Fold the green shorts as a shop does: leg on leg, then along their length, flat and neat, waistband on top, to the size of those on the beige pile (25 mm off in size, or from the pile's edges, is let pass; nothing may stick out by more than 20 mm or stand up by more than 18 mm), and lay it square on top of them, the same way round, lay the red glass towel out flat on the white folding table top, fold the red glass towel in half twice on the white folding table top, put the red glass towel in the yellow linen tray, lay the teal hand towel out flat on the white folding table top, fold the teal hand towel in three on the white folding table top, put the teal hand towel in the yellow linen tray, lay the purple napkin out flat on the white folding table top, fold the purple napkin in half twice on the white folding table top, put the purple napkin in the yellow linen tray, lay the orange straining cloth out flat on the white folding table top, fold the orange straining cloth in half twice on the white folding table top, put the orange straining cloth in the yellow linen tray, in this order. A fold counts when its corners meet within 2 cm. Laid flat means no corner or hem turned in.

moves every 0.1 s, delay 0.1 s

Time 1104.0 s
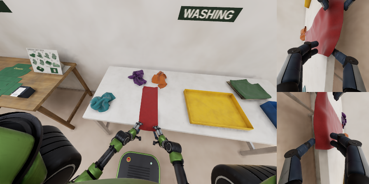C552 R533719312463539584505410544039t500471646i512527647m488527647e554651192 L502713319557539573494590457024t500521645i512480647m488480647e423653218 E508552

R500506498t500498500i500502500m500502500
R500505499
R500503499
hold
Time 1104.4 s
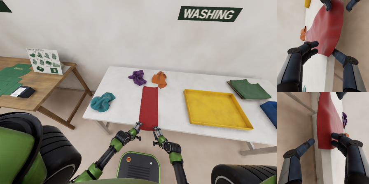C552 R533721311463539584505410544043t500469646i512529647m488530647e554651192 L502713319557539573494590457024t500521645i512480647m488480647e423653218 E508552

hold
L500501499t500497500i500503500m500503500
L500502499t500497499i500503499m500503499
L499504498t500497500i500504500m500503500
L499505497t500495500i500505500m500505500
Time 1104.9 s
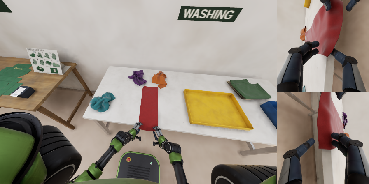C552 R533721311463539584505410544044t500469646i512529647m488530647e554651192 L502713318557539573494590457019t500519645i512483646m488482646e423653218 E508552

L499505497
L500504497t500496500i500505500m500505500
L500503499t500495500i500505500m500505500
Rm500499499 Lt500495500i500505500m500505500
